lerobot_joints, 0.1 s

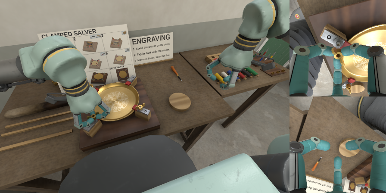R joints 101 80 -78 119 -130 140 75, 350 -420 964, 0 0 -100, -6 100 0, 36, tips 0 -26 132, 23 13 133, -22 13 132. L joints 93 26 -79 125 -124 123 75, 366 80 911, 0 2 -100, 95 31 0, 13, tips 0 16 132, 13 -6 132, -11 -7 131. Torso joints 255. Base. Head -17 49. Camera 99 -25 1288, 63 -19 -75, -30 -95 0
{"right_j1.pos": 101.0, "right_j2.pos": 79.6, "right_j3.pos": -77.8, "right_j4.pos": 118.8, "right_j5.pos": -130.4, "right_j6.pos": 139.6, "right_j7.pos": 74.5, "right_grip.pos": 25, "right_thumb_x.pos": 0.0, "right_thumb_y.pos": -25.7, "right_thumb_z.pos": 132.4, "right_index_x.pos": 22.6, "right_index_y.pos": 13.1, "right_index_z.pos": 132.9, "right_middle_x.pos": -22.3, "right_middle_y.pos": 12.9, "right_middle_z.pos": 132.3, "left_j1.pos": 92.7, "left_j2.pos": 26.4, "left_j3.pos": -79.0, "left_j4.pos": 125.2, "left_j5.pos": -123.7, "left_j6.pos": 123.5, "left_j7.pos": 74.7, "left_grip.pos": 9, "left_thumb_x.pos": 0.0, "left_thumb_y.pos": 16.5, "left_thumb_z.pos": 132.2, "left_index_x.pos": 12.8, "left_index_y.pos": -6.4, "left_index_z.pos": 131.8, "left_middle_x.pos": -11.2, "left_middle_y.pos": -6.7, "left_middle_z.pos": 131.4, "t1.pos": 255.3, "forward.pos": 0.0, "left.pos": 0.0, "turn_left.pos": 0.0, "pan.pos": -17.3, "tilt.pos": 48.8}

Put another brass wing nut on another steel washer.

{"right_j1.pos": 101.0, "right_j2.pos": 79.7, "right_j3.pos": -77.8, "right_j4.pos": 118.7, "right_j5.pos": -130.4, "right_j6.pos": 139.6, "right_j7.pos": 74.5, "right_grip.pos": 25, "right_thumb_x.pos": 0.0, "right_thumb_y.pos": -25.7, "right_thumb_z.pos": 132.4, "right_index_x.pos": 22.5, "right_index_y.pos": 13.1, "right_index_z.pos": 132.9, "right_middle_x.pos": -22.4, "right_middle_y.pos": 12.9, "right_middle_z.pos": 132.2, "left_j1.pos": 92.5, "left_j2.pos": 27.3, "left_j3.pos": -79.0, "left_j4.pos": 125.9, "left_j5.pos": -124.2, "left_j6.pos": 123.3, "left_j7.pos": 75.0, "left_grip.pos": 0, "left_thumb_x.pos": 0.0, "left_thumb_y.pos": 12.0, "left_thumb_z.pos": 129.3, "left_index_x.pos": 8.4, "left_index_y.pos": -1.7, "left_index_z.pos": 127.8, "left_middle_x.pos": -7.6, "left_middle_y.pos": -4.0, "left_middle_z.pos": 128.9, "t1.pos": 255.3, "forward.pos": 0.0, "left.pos": 0.1, "turn_left.pos": 0.0, "pan.pos": -17.2, "tilt.pos": 48.8}
